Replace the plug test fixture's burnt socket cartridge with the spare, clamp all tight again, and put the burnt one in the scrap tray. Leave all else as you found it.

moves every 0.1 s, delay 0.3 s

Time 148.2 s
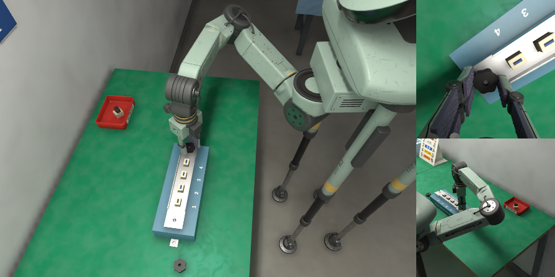C555 R488692379500600500433500426033e523639462

R500500501500517500500e498503500
R501500501500507500500
hold
hold
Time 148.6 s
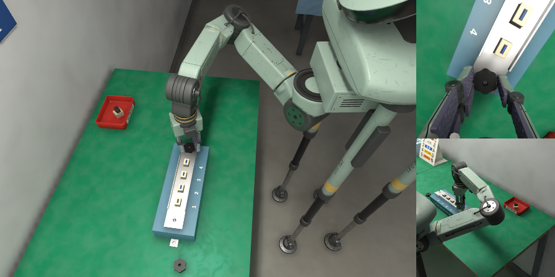C555 R488692379500600500404500471033e523640462

R500500500500500500500
hold
hold
hold
R500500500500500500515
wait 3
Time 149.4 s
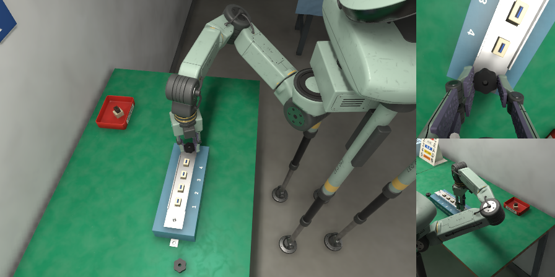C555 R488692379499600500404499473033e523640462

R500499500
R500492497500498500500
R500483493500495499507
R500483484500478500500
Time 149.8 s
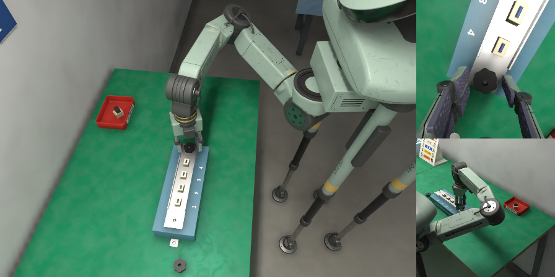C555 R488692379499600500404499473048e523640462

R499489474500458500500
R498496466501445500500e467517473
R497499463501443500500
R497501463500442500500
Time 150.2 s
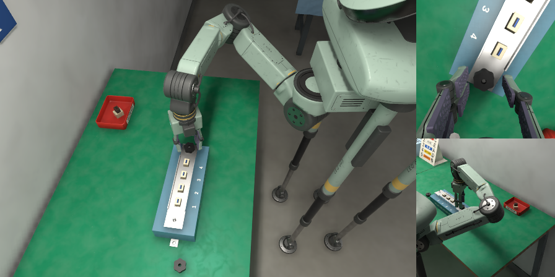C555 R488686376500600499408500461051e521638459

R498501464500442500500e479503470
R499500465499443500500e483500470
R499499465499443500500e482505469
R499500465500443500500e485500469
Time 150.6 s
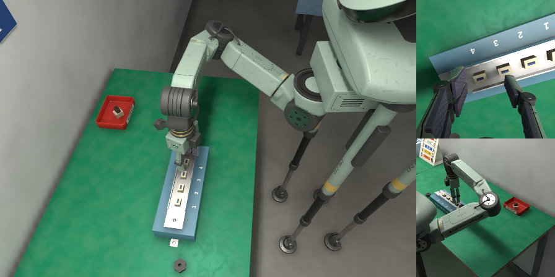C555 R487685361500600500465500406055e508645446

R499500465500443501500e487498468
R499499463499442501500e487504465
R499501461499441500500e490499465
R498501462500443500500e491498465
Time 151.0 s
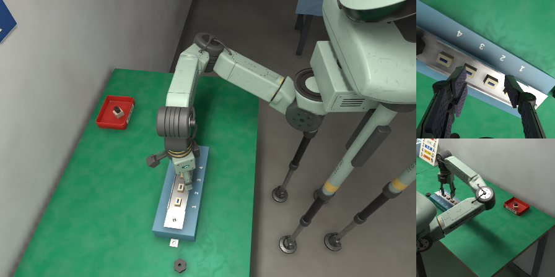C555 R486686347501600500545500411055e501645433

R499499462500442501500
R499500463499443500500e494501465
R499500465499443500500e498497467
R499498465499443500500
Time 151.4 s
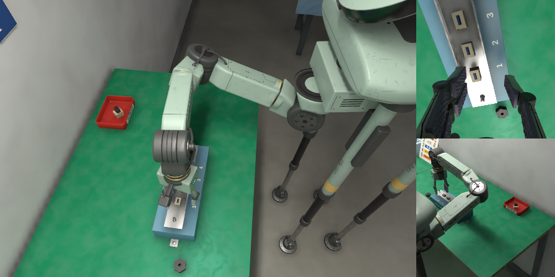C555 R486685331500600501597500474055e496645418

R498499463500443501500
R498501463500443501500e500500464
R498502464500442500500e503496466
R498504469499442500500
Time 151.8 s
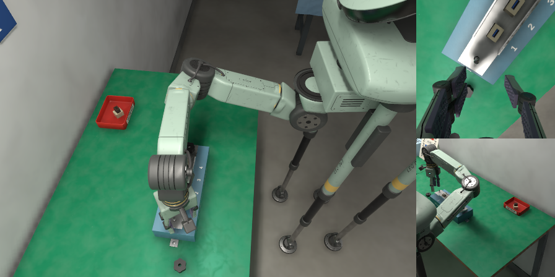C555 R486685315501600500584499554055e494646403

R498509473499441500500
R498514481499443501500
R499518487499443501500e500506491
R499522492499445500500e500504498
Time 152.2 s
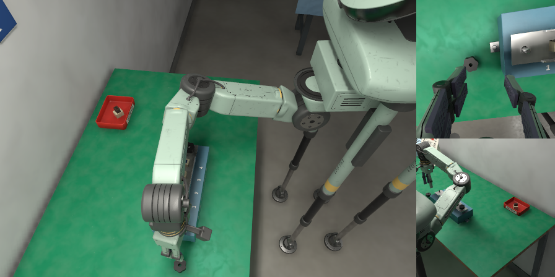C555 R485686301501600501516499599055e495647388

R499524497500449500500
R500517500500466500500
R500507500
hold
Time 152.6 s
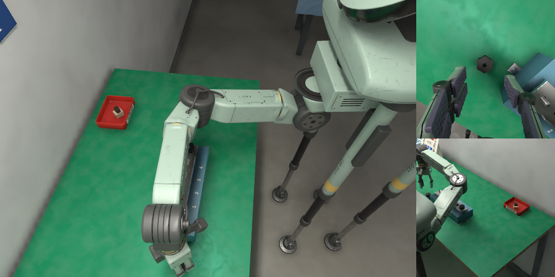C555 R485692295500600500447500585055e495650382

hold
R500510499500500500495
R499519499
R498524500
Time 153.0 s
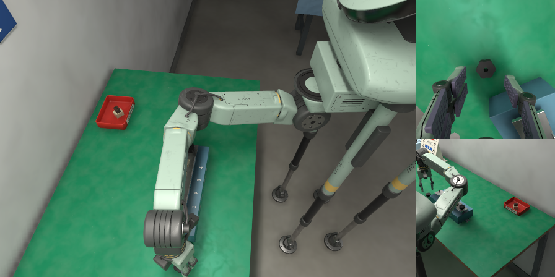C555 R484698294500600500418500558055e494653383

R498521500
R500518499
R501514499
hold
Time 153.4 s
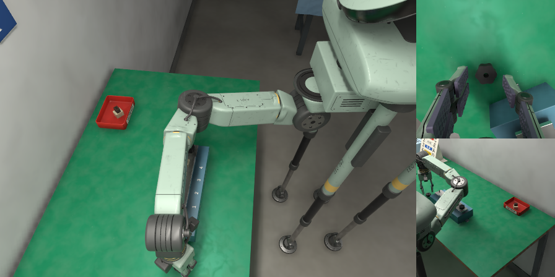C555 R484703294500600500418500558050e493656383

R500503500
hold
R500500500500500501460
R500500500500500501460
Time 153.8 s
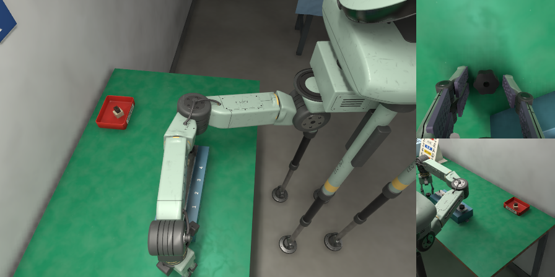C555 R484710294500600500418500558050e493659383

R499500500500500500460
R499500500500500499460
R500500500500500500462
hold
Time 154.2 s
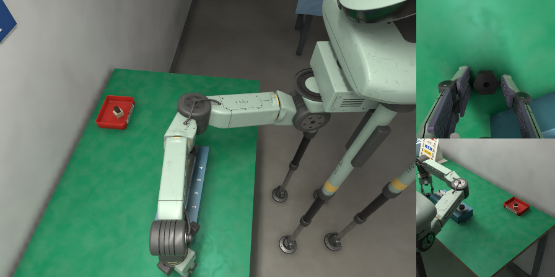C555 R484710294499600500418499558042e493659383

hold
hold
hold
hold
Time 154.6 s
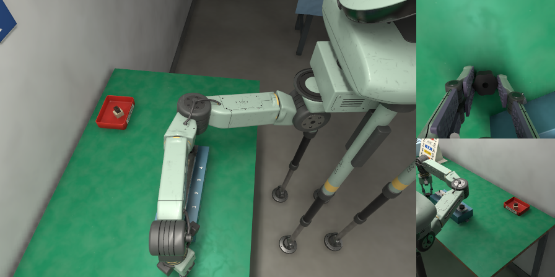C555 R484710294499600500418499558033e493659383

R500486500
R499472500
R499458500
R500452502500499500500
R499454511
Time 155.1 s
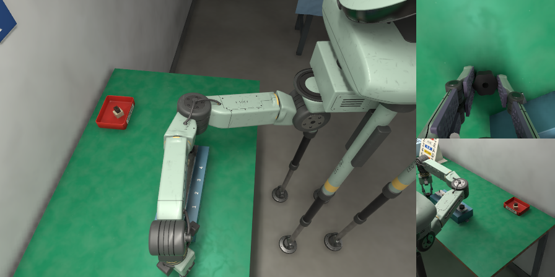C555 R484709294499600500418499558033e493658383

R497459523500499500500
R494474537500498499500
R493489545
R494498548500498499500
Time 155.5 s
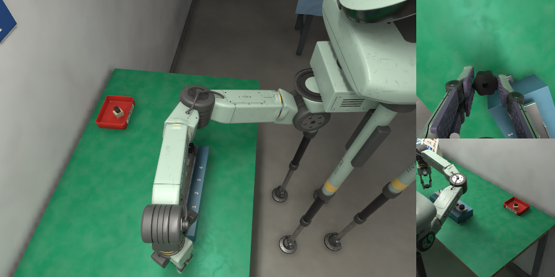C555 R484690295499600500418499557033e495649383

R495501544501498500500
R497508529
R499513514
R500511504
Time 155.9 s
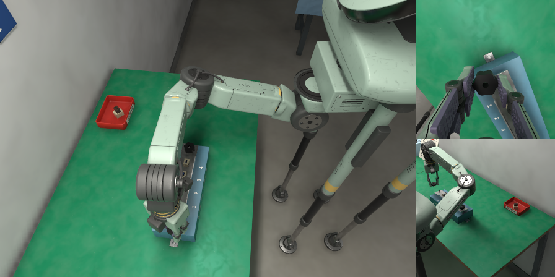C555 R481683310499600499417500555033e494646399

hold
hold
hold
R499502500500499500500
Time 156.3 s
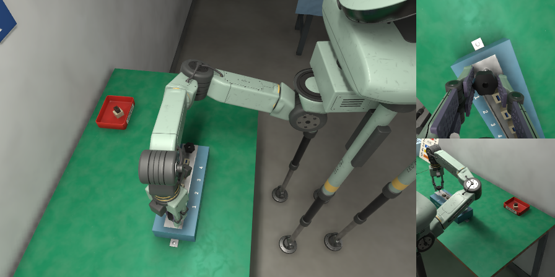C555 R480687321499600500416499554033e494648407

R499503500
hold
hold
hold
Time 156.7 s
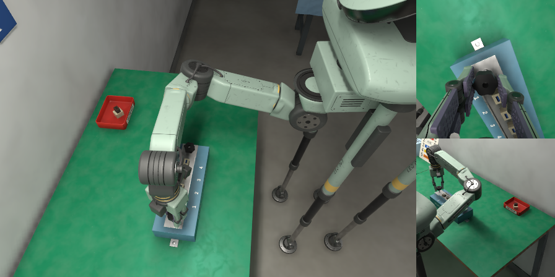C555 R480687321499600500416499554033e494649407

R499501499
hold
R499503499
R500503500
R500504500
R500504500
